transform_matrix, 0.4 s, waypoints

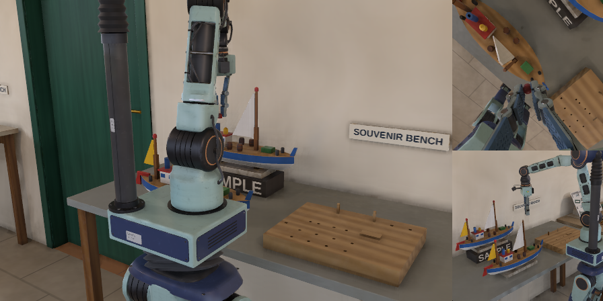R 413 202 336, 0 -1 -100, 87 -49 0, 14. Base. Camera -812 -680 609, 79 55 -26, 57 -82 -1
matrix: 0.493 0.870 0.000 0.413 0.870 -0.493 -0.006 0.202 -0.005 0.003 -1.000 0.336; gripper: 0.014
base: 0.000 0.000 0.000

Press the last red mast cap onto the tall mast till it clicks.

matrix: 0.497 0.868 -0.002 0.402 0.868 -0.497 0.000 0.251 -0.001 -0.002 -1.000 0.348; gripper: 0.007
